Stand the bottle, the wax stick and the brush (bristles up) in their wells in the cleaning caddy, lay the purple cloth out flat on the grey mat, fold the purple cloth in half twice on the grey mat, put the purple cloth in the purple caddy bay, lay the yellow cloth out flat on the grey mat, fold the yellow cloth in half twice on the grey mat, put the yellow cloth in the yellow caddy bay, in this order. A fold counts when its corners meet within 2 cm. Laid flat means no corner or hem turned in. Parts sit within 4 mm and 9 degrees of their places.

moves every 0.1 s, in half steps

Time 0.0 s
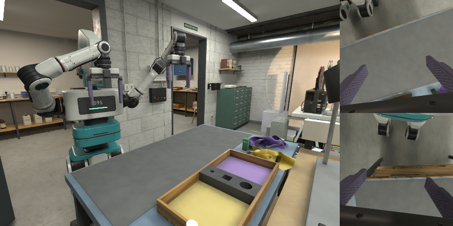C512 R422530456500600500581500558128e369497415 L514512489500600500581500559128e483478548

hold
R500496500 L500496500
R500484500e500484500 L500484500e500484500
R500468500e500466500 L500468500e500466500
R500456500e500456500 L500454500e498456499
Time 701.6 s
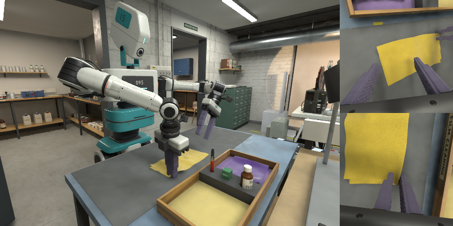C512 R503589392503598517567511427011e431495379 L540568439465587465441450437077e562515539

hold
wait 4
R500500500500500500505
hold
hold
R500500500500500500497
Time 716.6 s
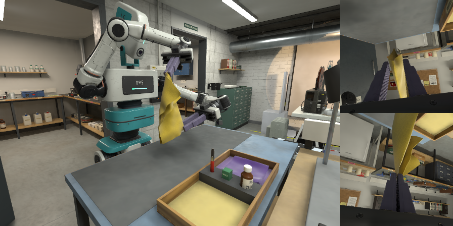C512 R499496407472554421594500467002e448447436 L513551421419534452551501414030e557535527

hold
L500500500500500500494
hold
L500500500500500500495
hold
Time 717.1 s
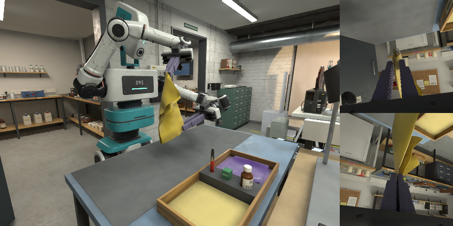C512 R499496407472554421594500467002e448447436 L513551421419534452551501414014e557535527

hold
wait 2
L500500500500500500495
hold
L500500500500500500497
hold
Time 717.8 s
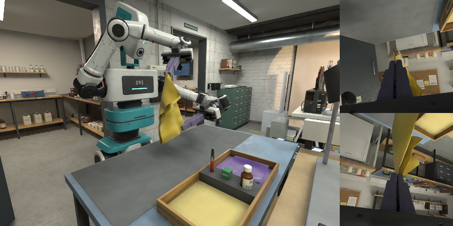C512 R499496407472554421594500467002e448447436 L513551421419534452551501414002e557535527

L500500500500500500497
hold
hold
L500500500500500500504
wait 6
R497502500501502498500 L503500500500502497500
R493506499503504497500 L504500498501502496500
R488510498505506494500 L507502498503502493500
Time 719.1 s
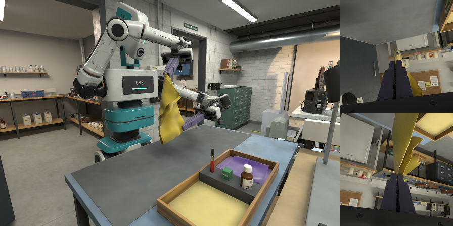C512 R498497407471555422594499465002e448447436 L514551420419536453550500414002e557534527

R484514500508510491500 L510502500504504488500
R480516499510514488500 L513502500505506484500
R477520500513516484500 L514502499505506481500
R474522500513516484500 L514502499505506481500
R473522501513516484500 L513502500508506481500
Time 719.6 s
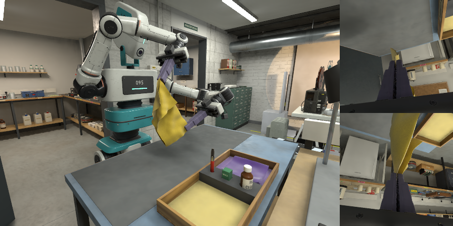C512 R492502407469567432587492452002e443446430 L518552420424551460545497411002e558528522

R476522501513516484500e474492479 L513500500508506481500
R479522501513516484500 L511498499505506481500
R479522501513518484500 L511496499505506481500
R479522501513518484500 L513496497505506481500
R479524501513516484500 L510498498507506482500
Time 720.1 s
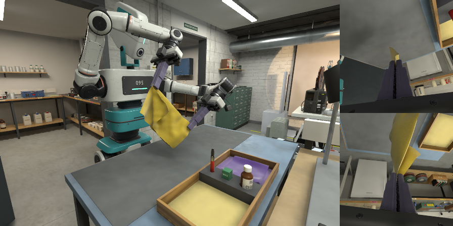C512 R486508408470577444578486439002e436444423 L521551420432565466540495408002e558521517

R479526501513516484500 L510500498507506482500
R480526502513516484500 L510498498505506481500
R479526504513516487500 L510496498505506481500
R479526504511516486500 L510496498506506479500
R480528502513516484500 L507496498508508481500
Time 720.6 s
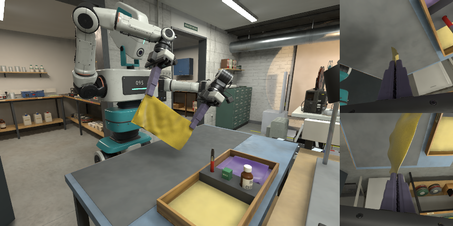C512 R480516408475588459564483425002e427444414 L524550419444579475533494406002e557514510

R483526502513516484500 L507496498507506482500e493468477
R483528502513518484500 L507496498505506481500
R483530505513518484500e462504477 L507494498505506481500
R485530503513516484500 L508494496507506482500
R484528500513516484500 L508492496507506482500
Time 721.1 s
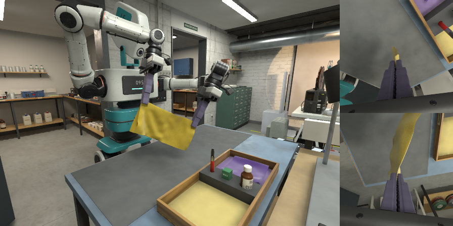C512 R476524409484595474548485414002e417445407 L526549419457589483526494404002e555506504

R485528503513516484500e461520463 L505494497505506481500
R485528503513516484500e461528456 L503494497505506481500
R485530503511516486500 L503492497507506482500
R486530504513516484500 L504492495507506482500
R486530504513516484500 L504492495505508481500
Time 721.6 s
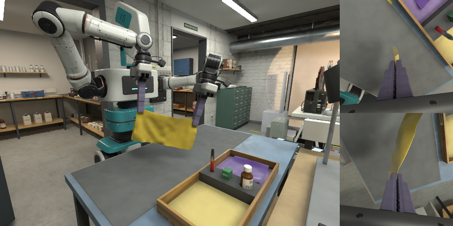C512 R472532410495599487532489406002e406450397 L527547417473596491519496402002e551500498

R487530503513516484500 L501492496505508481500
R487530503513516484500 L500492497508506481500
R489532504511516486500e458536469 L500490497507506482500
R492532504511516486500e461546466 L499490494505506481500
R492530504511514486500 L499492494505504484500e480474481
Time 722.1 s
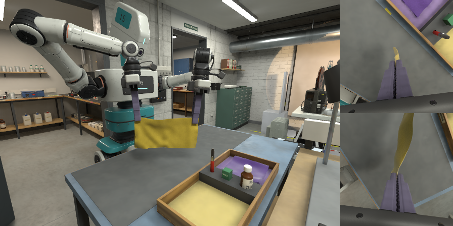C512 R469541411508600498516497401002e394460389 L527544416490600498513499401002e546494491

R493524502509512489500 L498492496504504485500
R495516503506508492500 L497494497502504491500
R496508502504504495500 L500498500502502494500
hold
R500502500500502500500
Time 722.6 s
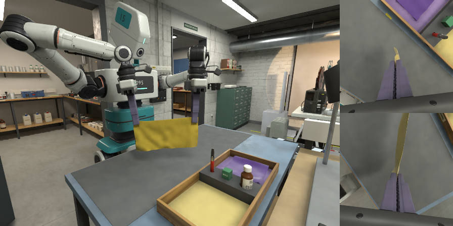C512 R467544411514599502511500401002e388464387 L526543416497600500511500401002e543490489

R500500500
hold
hold
hold
hold
hold
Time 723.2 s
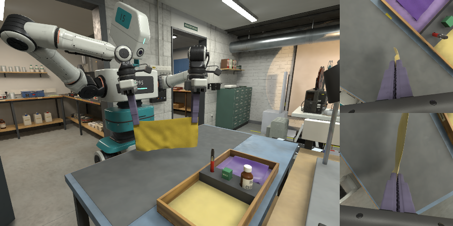C512 R467544411514599502510500401002e388464387 L526543416497600500511500401002e543490489

R499504502500502500500 L499502494500504500500
R499508502502506501500 L498506490500506500500
R498512506500512503500 L495512481500512500500
R497514507500516503500 L494516472500518500500
R495520509500520503500 L495518468500520500500
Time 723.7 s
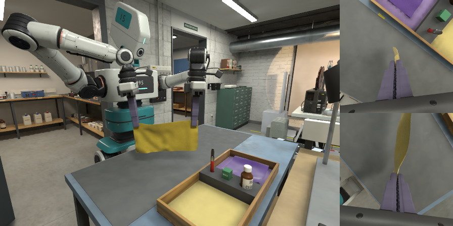C512 R467547413512599501500501400002e390463387 L525546411496600501500501400002e540492485

R494524511502524504500e518500497 L493522464498522499500
R496524512501524506500e523508491 L492524462498524499500
R497522513501524506500 L493524461499526502500
R497522513499524504500 L492524462499526502500
R496522512500524503500 L492524465498524499500
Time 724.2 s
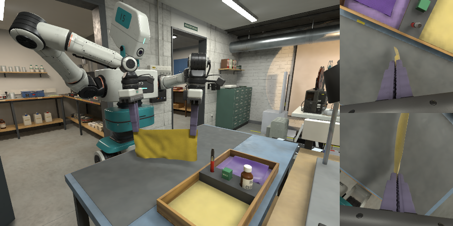C512 R466553416507600498477500403002e396463387 L523553401496600502476500403002e531495475

R497522516502522504500 L496522471498522499500
R499522520502520504500 L498522480498518499500
R505520525500516503500 L503522493498514499500
R507518529500512500500 L509520505498512499500
R509518533500508500500 L511516514498508499500
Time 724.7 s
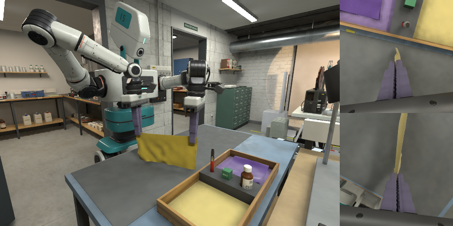C512 R467558421506600498462500407002e404460388 L523558398496600502462500407002e527499472

R509518533500506503500 L514516521498506499500
R512518533 L515516525
R512516533499502502500 L519514528499500502500
R511514534 L519514531496500502500e542504534
R512516536497500503500e549490525 L518516532
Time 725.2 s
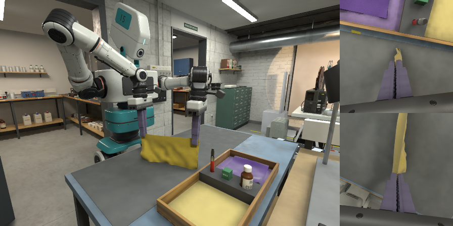C512 R471564431505600496459498409002e416458393 L526564406496600500459498409002e537501480

R512516536 L519516531497500500500
R511518534497498503500 L519518531496500502500
R508522532497498503500 L517522529496498502500
R507524529496500505500 L517520529496498502500
R507522526497500503500 L515520525494498501500
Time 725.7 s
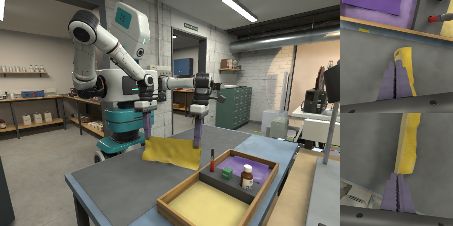C512 R475569439502600492459493409002e431456400 L530569414494600496459494409002e546504490

R505520522496500502500 L515518520494498501500
R503514515 L510512513
R500508510 L508506509
R496504505
hold
hold
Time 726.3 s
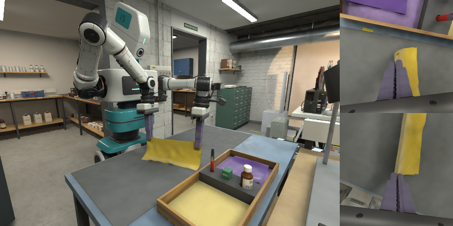C512 R476572442502599490459492409002e437457404 L531572417493600495459492409002e550506495

hold
R496500502500498503500e505516484 L503498500497500500500
Re507536467
Re504546460
Re502550460
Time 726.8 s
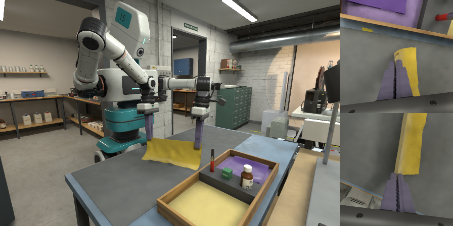C512 R476572442502599490460492409002e438462398 L531572417493600494459491409002e550506495

R496500499499500502500e503540471 L504496498
R495498496497500503500 L504494495497498500500
R494492492493500505500 L500490490493498502500
R491484485488500508500 L497484485486498504500
R489480478484500510500 L492478481482498506500
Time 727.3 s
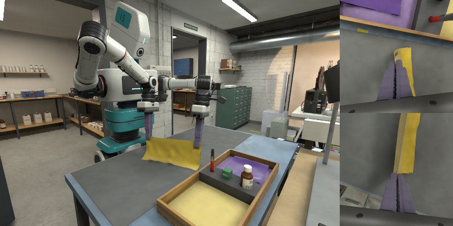C512 R475570440499599485460486410002e439466396 L530570414491599489459486410002e551506496

R487476474478500511500 L489474476478498508500
R487474471477500512500 L489474473476500511500
R489476473477500512500 L490476474476500511500
R489480476476498511500 L492478475476498511500
R488482477476500511500 L492480478476498511500
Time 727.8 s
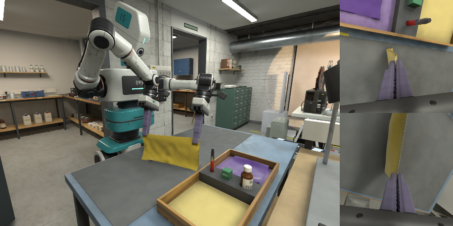C512 R472564433490593464462463415002e443461405 L527564408482593468462464415002e554509503

R489484478477500509500 L491482480476500511500
R491486480478500511500 L492484478476500511500
R490488481477500512500 L492486481478500511500
R491488482478500511500 L494486482478500511500
R494492488481500508500 L497492487480500509500
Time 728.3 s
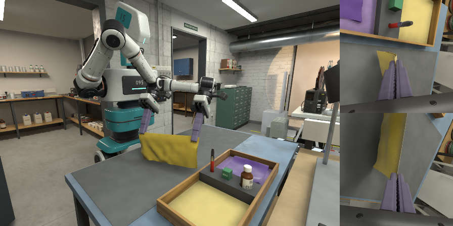C512 R470560427481581444468441426002e450459414 L524559402472581448467441426002e557515510

R498498496485500506500 L499498494485498506500
R501504506491500505500 L505502504492498504500
R503512513 L506508512496500502500
R506514518 L509512518
R508514522e521518509 L510514519
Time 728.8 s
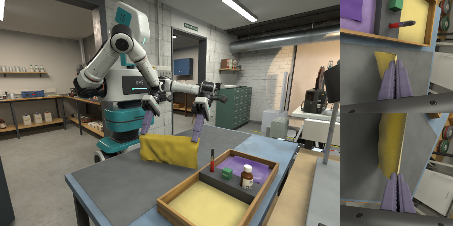C512 R470562429479576439469436430002e456461421 L525561404470577443469436430002e558519516

R508516522 L512514520
R508516522 L511514522
R506514521e516520508 L509512520
R506512518e516524500 L509510518
R507510513e514524496 L508508512
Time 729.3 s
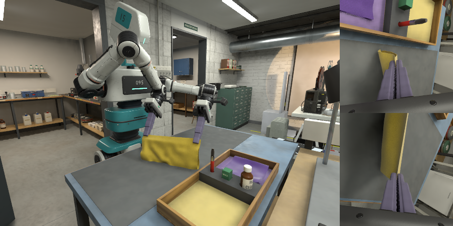C512 R473566435479577439469436430002e461466423 L528565410470577443469436430002e560521522

R505506509e511520493 L505506507
R501504506 L502504504
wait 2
L503500500
hold
R500500503 L502500501
